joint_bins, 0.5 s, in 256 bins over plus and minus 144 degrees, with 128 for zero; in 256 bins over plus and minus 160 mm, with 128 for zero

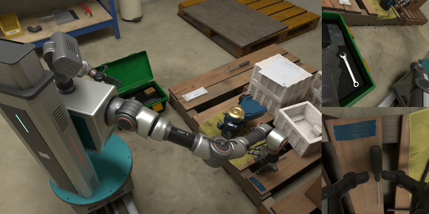R joints -6 73 -3 58 79 -74 -81, 313 -860 207, 0 0 -100, 63 77 0, 19, tips 0 -20 129, 23 103 129, 0 17 131, -23 102 129. L joints 14 15 -9 120 78 -97 73, 487 98 338, -3 -86 -51, -87 -23 43, 126, tips 0 76 145, 23 -74 147, 0 -74 147, -23 -74 147. Torso joints 134. Base. Camera -503 -642 1399, 63 27 -72, 35 -93 -4

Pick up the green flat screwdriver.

128 128 128 128 128 128 128 251 128 88 140 128 106 141 128 168 140 128 107 141 128 128 128 128 128 128 128 255 128 128 128 128 128 128 128 128 128 128 128 128 128 128 128 128
